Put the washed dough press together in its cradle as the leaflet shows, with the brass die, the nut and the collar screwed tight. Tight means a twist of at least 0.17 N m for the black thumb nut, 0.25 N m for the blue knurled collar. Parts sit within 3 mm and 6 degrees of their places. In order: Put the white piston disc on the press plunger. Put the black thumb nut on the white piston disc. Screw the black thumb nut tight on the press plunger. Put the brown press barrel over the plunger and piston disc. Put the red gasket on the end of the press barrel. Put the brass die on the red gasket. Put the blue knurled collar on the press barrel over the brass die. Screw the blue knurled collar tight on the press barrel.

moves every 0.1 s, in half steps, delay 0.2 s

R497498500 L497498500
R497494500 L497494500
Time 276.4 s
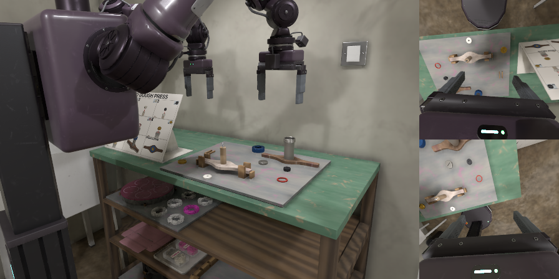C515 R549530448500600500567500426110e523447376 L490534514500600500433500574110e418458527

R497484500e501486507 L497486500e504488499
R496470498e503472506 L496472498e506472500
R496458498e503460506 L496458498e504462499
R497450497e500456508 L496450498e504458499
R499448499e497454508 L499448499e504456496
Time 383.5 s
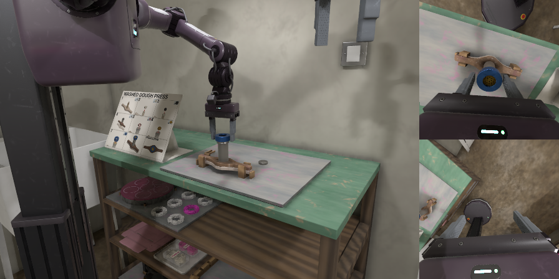C515 R555496371500600500515500401110e494414326 L511570497500600500412500547063e466465544

hold
hold
L500498500500454500500
L498498500500408500500
L496498499500392500500
L498498500500392500500e505504497
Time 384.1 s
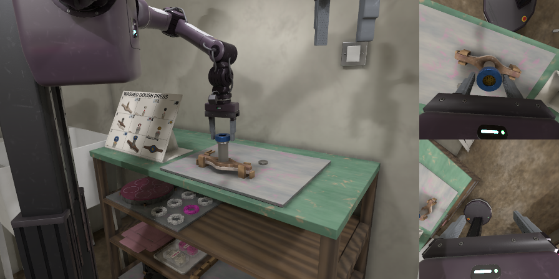C515 R555496371500600500515500401110e494414326 L510570497500600500409500543063e466466544

L500498500500392500500
L500500500500392500500
L498500500500390500500
L498498501500390498500
L498498500500392498500e500504500
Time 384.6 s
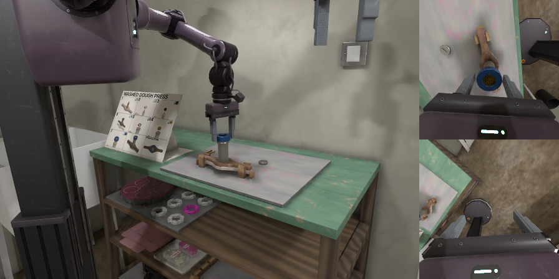C515 R555496371500600500515500401110e494414326 L511569497499600500423500436063e465468544

L498498500500392500500
L499498498500392500500
L497500497500390500500
L498500500500390500500e505504497
L498498500500392500500
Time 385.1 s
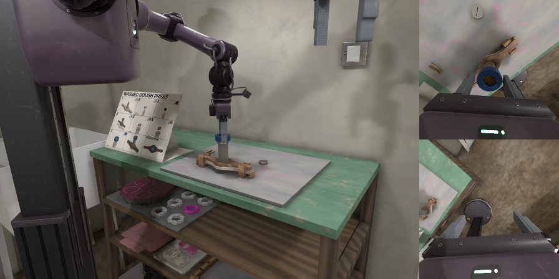C515 R555496371500600500515500401110e494414326 L511569497500600500506500400063e463470545

L499498498500392500500
L496500499500392500500
L498498500502390500500
L499498498500390500500e507504496
L499498498500392500500
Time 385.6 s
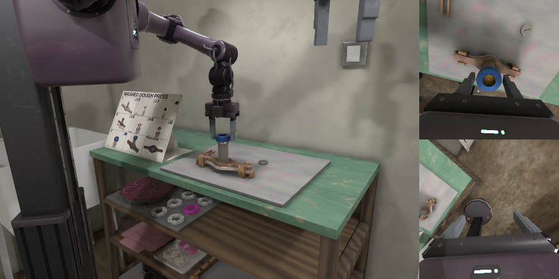C515 R555496371500600500515500401110e494414326 L511570497500600500594500465063e462472545

L498498500500392500500
L498498500500392500500
L498498500500390500500
L496498499500390500500e505502497
L496498499500392500500
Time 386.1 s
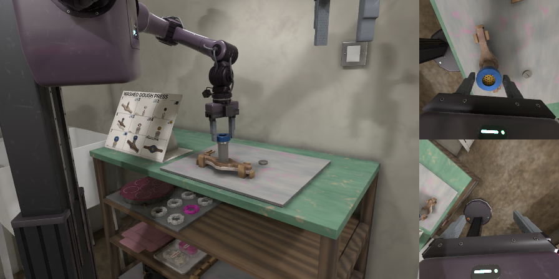C515 R555496371500600500515500401110e494414326 L511569497500600500584500555063e462474545

L498498500500392500500
L498498500500390500460
L498498500500390500460
L496498499500400500460e502502499
L498498500500438500500
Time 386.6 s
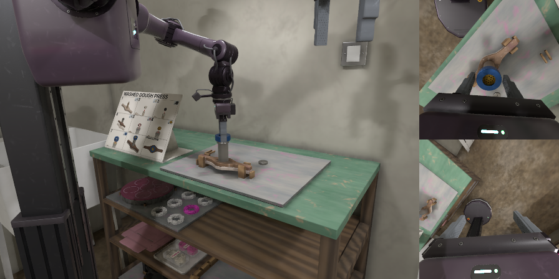C515 R555496371500600500515500401110e494414326 L511569497500600500495500600063e461475545

L499498498500478500490
L499498498500496500490
L499498498500500500490
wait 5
L499498498500548500500
L498498500500594500500
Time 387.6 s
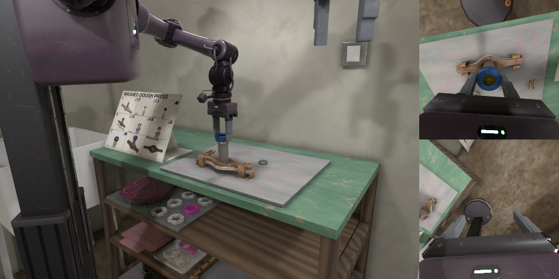C515 R555496371500600500515500401110e494414326 L510569497500600500439500580053e461475545

L498498500500608500500
L498498500500608500500e506488501
L498498500500608500500
L498498500500610500500
L498498500500610500500
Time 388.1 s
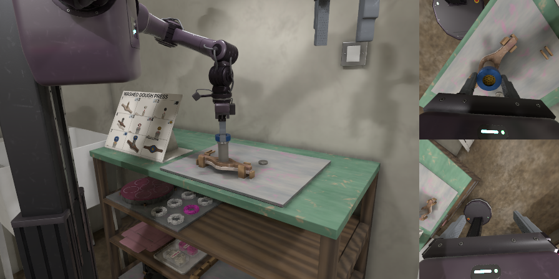C515 R555496371500600500515500401110e494414326 L511569497500600500501500600053e461474545

L499498498500608500500
L499498498500608500500
L499498498500610500500e508488500
L498498500500610500500
L498500500500608500500
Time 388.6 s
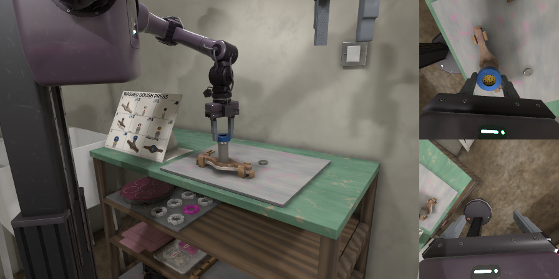C515 R555496371500600500515500401110e494414326 L511569497500600500592500540053e462473545

L496500499500608500500
L496498499500610500500
L498500500500610500500e509490498
L498500500500608500500
L498500500500610500500
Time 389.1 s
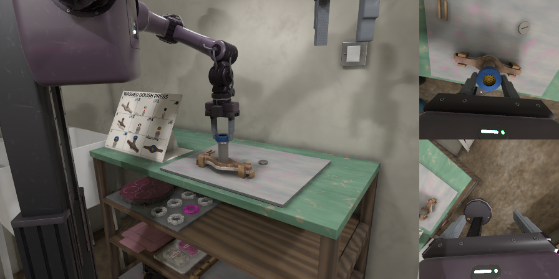C515 R555496371500600500515500401110e494414326 L511569497500600500580500440053e462472545

L496500499500610500500
L496500499500608500500
L496500499500608500500e512492495
L496500499500610500500
L496500499500610500500
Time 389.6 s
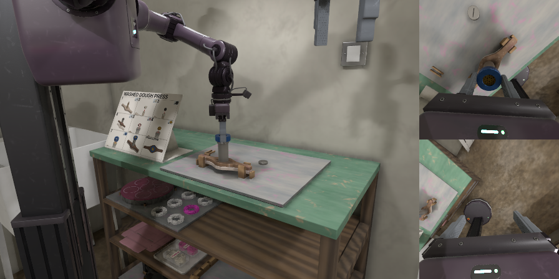C515 R555496371500600500515500401110e494414326 L511569497500600500489500401053e463470545

L496500499500610500500
L496500499500608500500e512490495
L496500499500608500500
L496500499500608500514
L496500499500610500510
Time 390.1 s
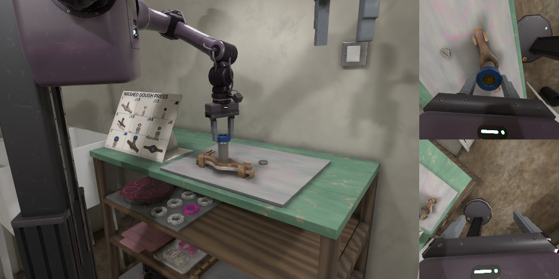C515 R555496371500600500515500401110e494414326 L510569497500600500409500459053e465467545

L498500500500602500500
L498500500500564500500
hold
hold
hold
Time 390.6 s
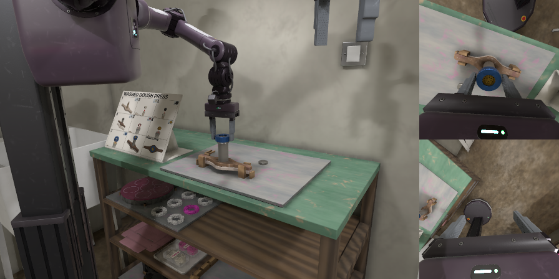C515 R555496371500600500515500401110e494414326 L510570497500600500411500546065e465466544

L499498498500500500500
hold
hold
L498498500500454500500e507496498
L498498500500406500500
L498498500500392500500
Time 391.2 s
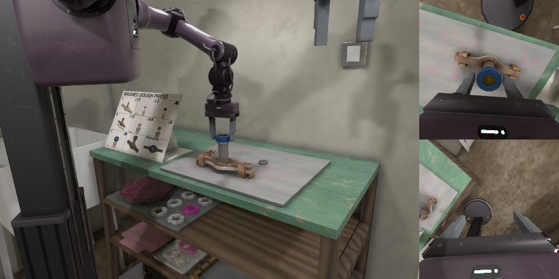C515 R555496371500600500515500401110e494414326 L510570497500600500412500547063e465466544

L498500500500392500500
L498500500500392500500
L500498500500390500500
L500498502502390500500e502506500
L498498501502392500500
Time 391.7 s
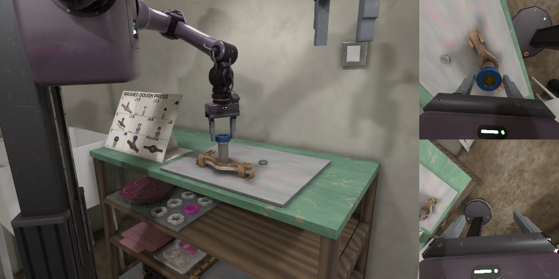C515 R555496371500600500515500401110e494414326 L510570497500600500407499463063e464468545

L498498500500392498500
L498500500500390498500e502500499
L496500499500390500500
L499498498500392500500
L498498500500392500500
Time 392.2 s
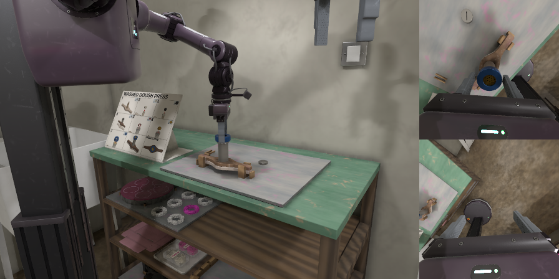C515 R555496371500600500515500401110e494414326 L511570497500600500496500400063e463469545

L498498500500390500500
L498498500500390500500
L498498500500392500500
L498498500500392500500e507502496
L498498500500390500500
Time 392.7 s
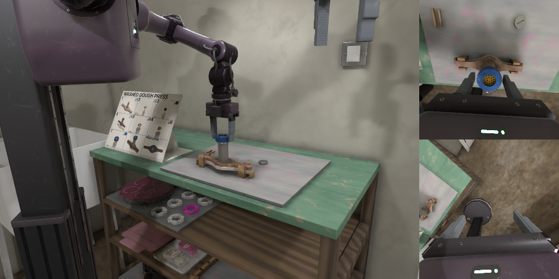C515 R555496371500600500515500401110e494414326 L511570497500600500578500438063e462472545

L499498498500392500500
L497498497500392500500
L499498498500390500500
L498500500500390500500e507504496
L498498500500392500500
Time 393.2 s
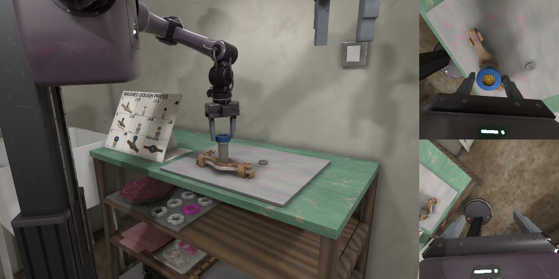C515 R555496371500600500515500401110e494414326 L511569497500600500589500546063e462473545

L498498500500392500500
L498498500500392500500
L499498498500390500460
L499498498500390500460e504502499
L498500500500400500460
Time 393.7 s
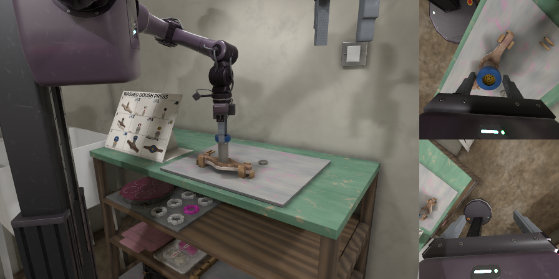C515 R555496371500600500515500401110e494414326 L511569497500600500506500600063e461475545

L498500500500438500500
L499498498500478500460
L499498498500496500490
L498498500500500500490
L498498500500502500490
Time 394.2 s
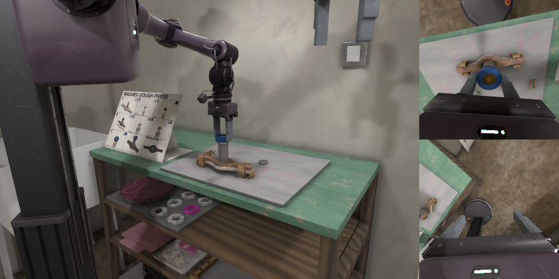C515 R555496371500600500515500401110e494414326 L511569497500600500440500580052e461476545

hold
hold
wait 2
L499500498500546500500
L498500500500592500500
L498500500500608500500
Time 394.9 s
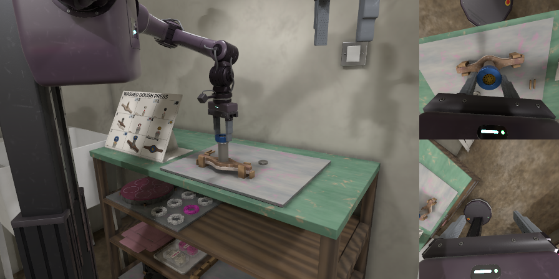C515 R555496371500600500515500401110e494414326 L511569497500600500444500583052e461476545

L498498500500608500500e506492499
L496498499500608500500
L498498500500610500500
L496500499500610500500e509492498
L496500499500610500500
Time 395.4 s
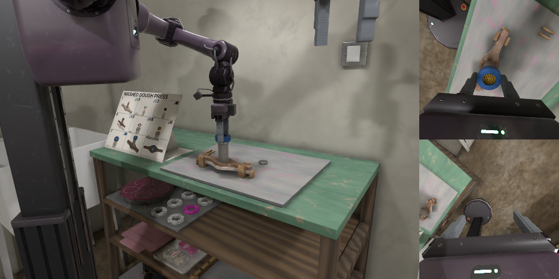C515 R555496371500600500515500401110e494414326 L511569497500600500532500595052e462474545

L496500499500610500500
L498500500500608500500
L498500500500608500500
L498500500500610500500e509492498
L498500500500610500500
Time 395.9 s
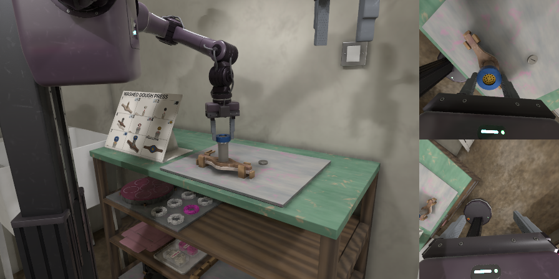C515 R555496371500600500515500401110e494414326 L511569497500600500600500510052e462473545

L498500500500608500500
L500500500502608500500
L500500500502610500500e513490497
L500500500500610500500
L500500498500608500500
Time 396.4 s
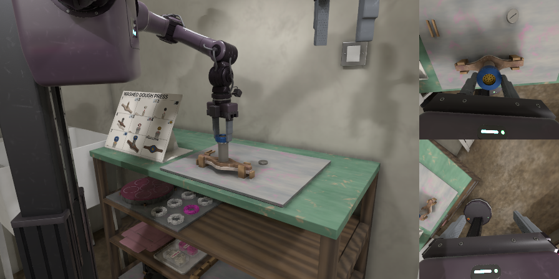C515 R555496371500600500515500401110e494414326 L511569497500600500567500425052e463471545

L500500498500608498500
L500500498500610498500
L500500500500610500500e511488496
L500500500500610500500
L500500498500610500500
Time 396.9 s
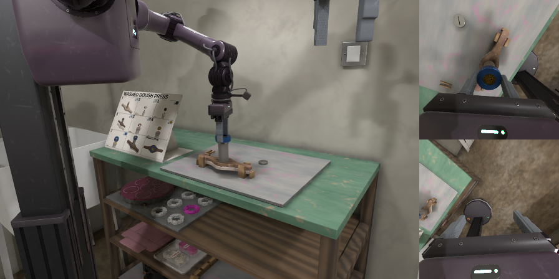C515 R555496371500600500515500401110e494414326 L510570497500600500469500405052e463470545

L500500498502610500500
L500500498500608500500
L500500498500608500514e511490496
L499500498500610500511
L499500498500602500500
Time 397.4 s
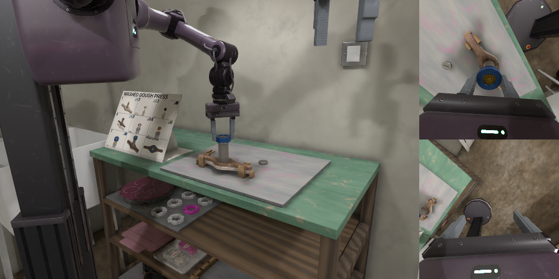C515 R555496371500600500515500401110e494413326 L511570497499600500401499489052e465467544

L499500498500562500500
L499500498500522500500
hold
hold
hold
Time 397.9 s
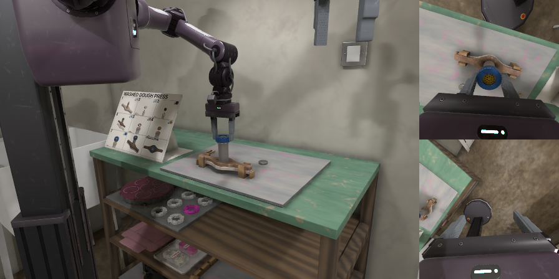C515 R555496371500600500515500401110e494414326 L511570497500600500412500547055e466466544

hold
hold
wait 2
L496498501
hold
hold
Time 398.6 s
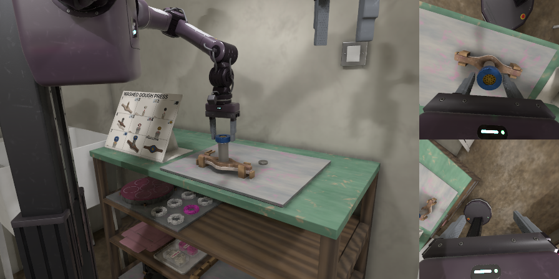C515 R555496371500600500515500401110e494414326 L511570497500600500412500547063e466466544

hold
L499500498500454500500
L499500498500406500500e504504499
L498498500500392500500
L496498499500392500500
L496498499500390500500
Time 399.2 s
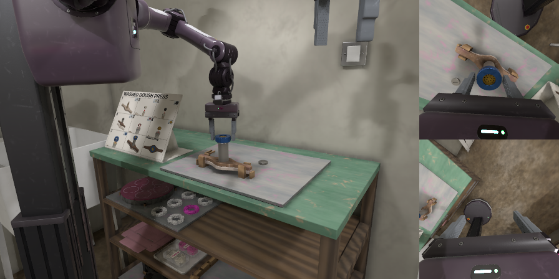C515 R555496371500600500515500401110e494414326 L511570497500600500403500524063e465466544

L498498500500390498500
L498498500500392498500e502500499
L496498499500392500500
L499498498500392500500
L496498499500390500500
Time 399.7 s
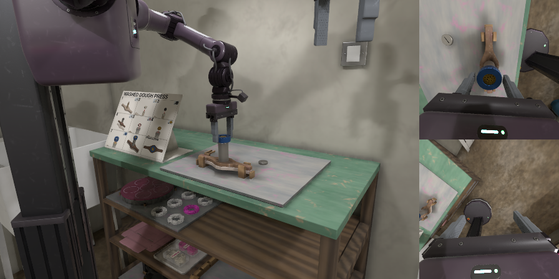C515 R555496371500600500515500401110e494414326 L510570497500600500430500428063e464468545

L498498500500390500500
L498500500500392500500
L498500500500392500500
L498498500500390500500e505502497
L499498498500390500500
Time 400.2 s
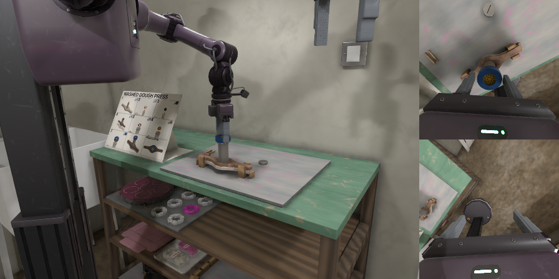C515 R555496371500600500515500401110e494414326 L510570497500600500527500404063e463471545

L499498498502392500460
L496498499502392500460
L498498500500400500460
L498498500500436500460
L498500500500478500490
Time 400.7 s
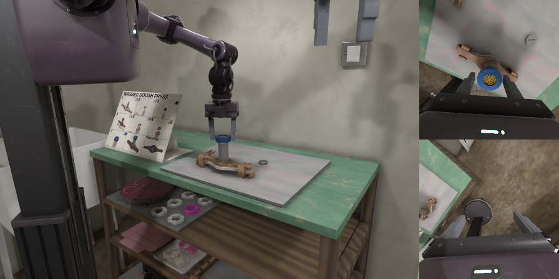C515 R555496371500600500515500401110e494414326 L511570497500600500599500485058e462472545

L498500500500498500490
L498500500500500500490
hold
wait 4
L498500500500546500500e506494499
L496500499500592500500
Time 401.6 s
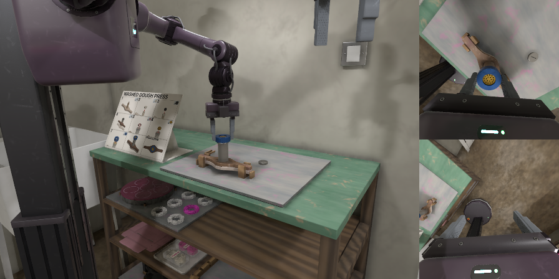C515 R555496371500600500515500401110e494414326 L511569497500600500599500513052e462473545

L496500499500606500500
L496500501500606500500
L496500501500608500500e509492496
L496500499500608500500
L498500500500606500500
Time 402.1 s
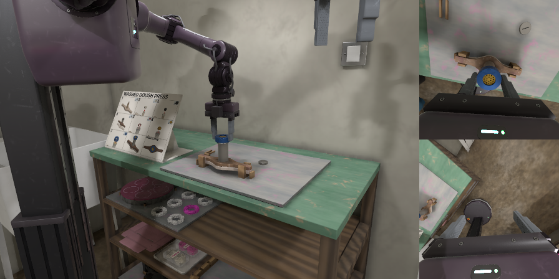C515 R555496371500600500515500401110e494414326 L511570497500600500581500442052e462472545

L498500501500606500500
L498500501500608500500e506490499
L498500501500608500500
L498500500500608500500
L498500500500606500500
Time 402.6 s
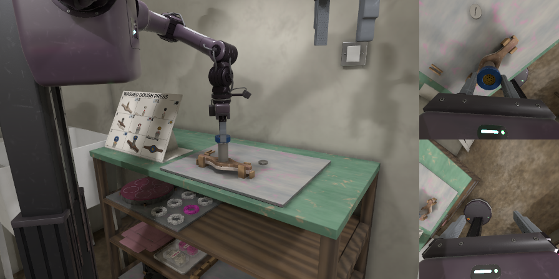C515 R555496371500600500515500401110e494414326 L510570497500600500503500400052e463470545

L498500500500606500500e511490496
L498500500500608500500
L496500499500610500500
L496500499500612500500
L496500499500612500500e509490496
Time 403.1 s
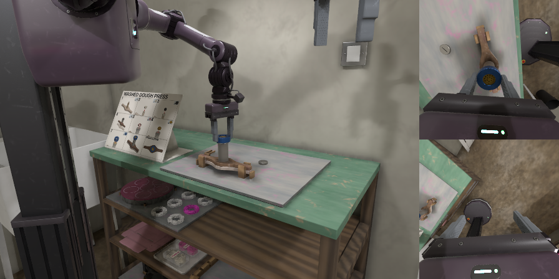C515 R555496371500600500515500401110e494414326 L510570497500600500412500452053e464468545

L498500500500604500500
L496500499500566500500
L496500499502524500500
hold
hold
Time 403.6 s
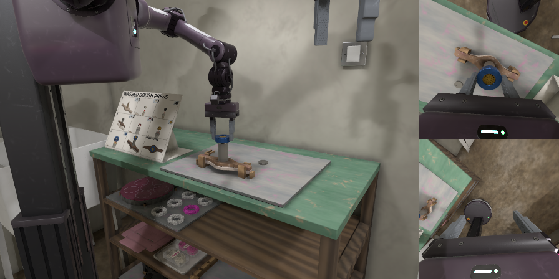C515 R555496371500600500515500401110e494413326 L510570497500600500407500538053e465466544

L498500500500504500522
hold
hold
hold
hold
hold
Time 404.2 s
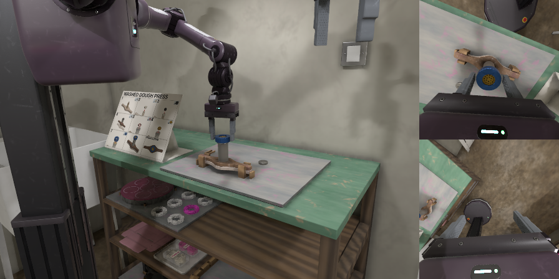C515 R555496371500600500515500401110e494413326 L510570497500600500408500540070e465466544

L498494500
L498478500
L499458498
L499438498
L498426500
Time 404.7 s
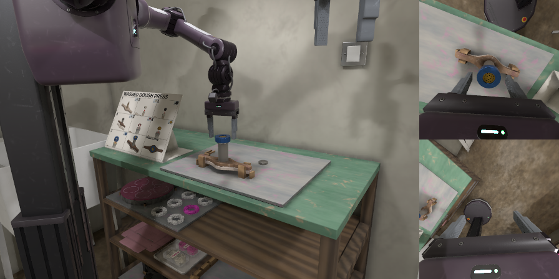C515 R555496371500600500515500401110e494413326 L510567497500600500409500541075e465465545

L498422500
L498428500e491468502
L498444500e499464498
L498462500e500470498
L499480498e505484497
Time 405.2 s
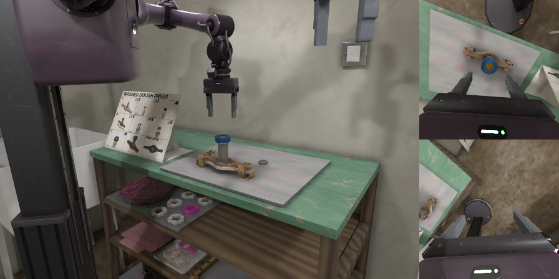C515 R555496371500600500515500401110e494414326 L510548497501600500409501541075e460459546

Le507494498
hold
hold
hold
hold
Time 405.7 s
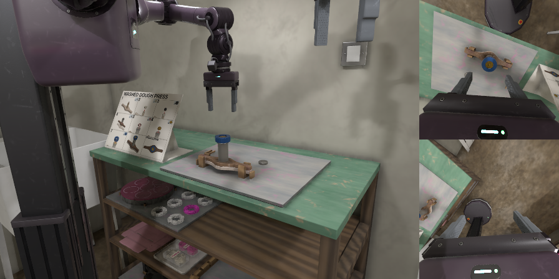C515 R555496371500600500515500401110e494414326 L511544497500600500409500541075e460455546

hold
hold
hold
hold
hold
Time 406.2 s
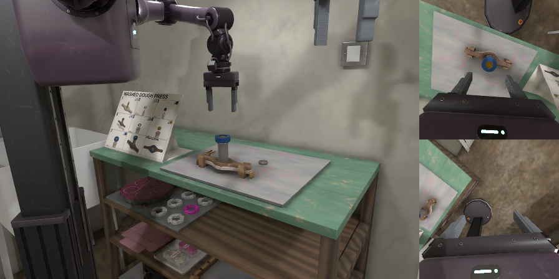C515 R555496371500600500515500401110e494414326 L510544497500600500409500541075e460455546

done
